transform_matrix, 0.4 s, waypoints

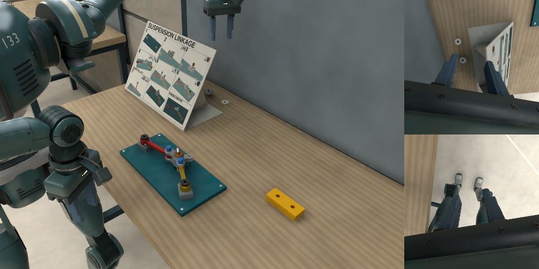R 352 26 153, 0 0 -100, 41 -91 0, 38. L 153 681 305, 0 -1 -100, -47 -88 0, 46. Base. Camera 859 -147 687, -56 58 -59, 72 69 -1
right matrix: 0.911 0.413 -0.003 0.352 0.413 -0.911 0.001 0.026 -0.003 -0.002 -1.000 0.153; gripper: 0.038
left matrix: 0.881 -0.472 0.002 0.153 -0.472 -0.881 -0.006 0.681 0.004 0.004 -1.000 0.305; gripper: 0.046
base: 0.000 0.000 0.000

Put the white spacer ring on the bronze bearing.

right matrix: 0.910 0.414 -0.003 0.352 0.414 -0.910 0.000 0.026 -0.003 -0.001 -1.000 0.153
left matrix: 0.992 -0.124 -0.001 0.120 -0.124 -0.992 -0.001 0.746 0.000 0.001 -1.000 0.303
